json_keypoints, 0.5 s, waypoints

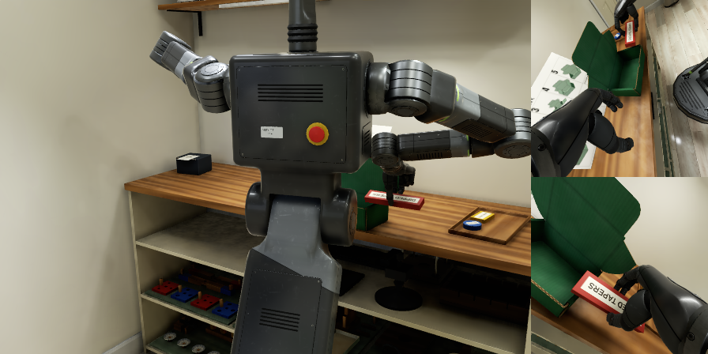R 364 -159 933, 23 -3 -97, 96 -18 23, 39, tips 15 12 124, 24 67 125, 6 67 125, -10 42 56, -22 42 51. L 432 238 997, -3 10 -99, -26 96 10, 62, tips 15 -8 125, 24 -86 126, 6 -86 125, -10 -41 66, -21 -39 60. Base. Camera -1100 -349 1367, 90 37 -25, 37 -93 -3
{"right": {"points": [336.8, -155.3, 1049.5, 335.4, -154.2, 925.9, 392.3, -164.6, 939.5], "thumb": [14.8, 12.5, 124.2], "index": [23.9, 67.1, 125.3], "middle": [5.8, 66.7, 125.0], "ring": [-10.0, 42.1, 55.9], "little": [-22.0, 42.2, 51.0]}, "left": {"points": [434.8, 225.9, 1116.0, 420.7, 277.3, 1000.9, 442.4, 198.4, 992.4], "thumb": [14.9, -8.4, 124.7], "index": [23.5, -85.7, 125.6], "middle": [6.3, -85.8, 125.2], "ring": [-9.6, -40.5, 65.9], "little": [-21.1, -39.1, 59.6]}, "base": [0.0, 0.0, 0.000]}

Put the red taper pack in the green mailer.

{"right": {"points": [383.1, -28.2, 1050.5, 385.6, -29.4, 928.5, 427.1, -43.6, 937.7], "thumb": [15.7, 34.2, 121.1], "index": [22.7, 57.0, 122.7], "middle": [5.5, 56.6, 121.4], "ring": [-10.1, 42.7, 55.9], "little": [-21.3, 41.4, 51.6]}, "left": {"points": [434.7, 227.3, 1115.5, 420.5, 278.7, 1000.3, 442.4, 199.3, 991.9], "thumb": [14.9, -8.1, 124.7], "index": [24.0, -85.1, 125.8], "middle": [6.3, -86.0, 125.2], "little": [-20.6, -39.1, 58.9]}, "base": [0.0, 0.1, 0.000]}
